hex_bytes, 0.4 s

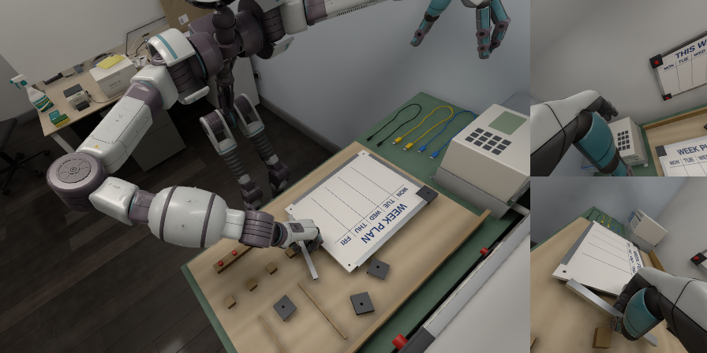R -28 842 407, 1 100 -2, 95 0 31, 8, tips 22 42 153, 29 71 154, 6 71 155. L 357 371 640, 0 100 0, -78 0 62, 119, tips 22 14 152, 30 -130 154, 6 -130 154. Base. Camera 891, -13 76 64, 98 18 0

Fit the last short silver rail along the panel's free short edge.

81483D7E880680486FFFF800800800800800800800800800800800800800800800000800800800800800800800800800800800800
